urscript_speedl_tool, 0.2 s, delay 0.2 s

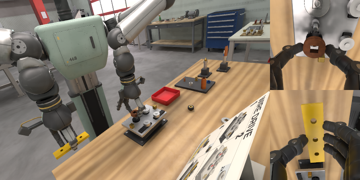R -275 343 349, 0 100 0, -71 0 70, 24, tips 0 -21 144, 23 21 146, 0 21 146, -23 21 146. L -68 387 529, 0 100 0, 71 0 -70, 34, tips 0 26 145, 23 -82 143, 0 -26 147, -23 -88 141. Base. Camera 497, -8 46 88, 99 17 0

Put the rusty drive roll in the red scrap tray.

speedl(in_tool([0.000, 0.000, 0.000, 0.00, 0.00, 0.00]), a=5) # right
rq_move(237) # right
set_thumb([0.000, 0.000, 0.000]) # right
set_index([0.000, 0.000, 0.000]) # right
set_middle([0.000, 0.000, 0.000]) # right
set_ring([0.000, 0.000, 0.000]) # right
speedl(in_tool([-0.002, -0.001, -0.006, 0.00, 0.00, 0.00]), a=5) # left
rq_move(218) # left
set_thumb([0.000, -0.031, -0.013]) # left
set_index([0.000, 0.000, 0.000]) # left
set_middle([0.000, 0.045, -0.026]) # left
set_ring([0.000, 0.000, 0.000]) # left
set_base([0.000, 0.000, 0.00])
